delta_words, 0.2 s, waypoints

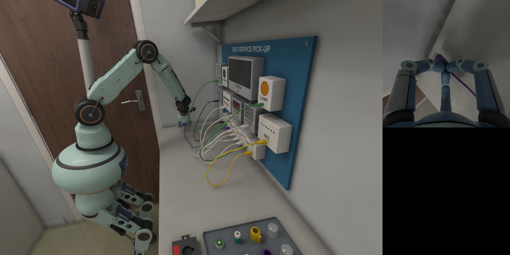R -98 506 1157, -9 83 55, 13 56 -82, 5, tips 0 -12 131, 9 4 132, -9 4 132. Base. Camera 539, -4 42 91, 100 9 0

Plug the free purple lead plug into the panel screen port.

R left 20 up 20 near 20 tipright 1 close 5t500502499i494498497m505498497 B500500500
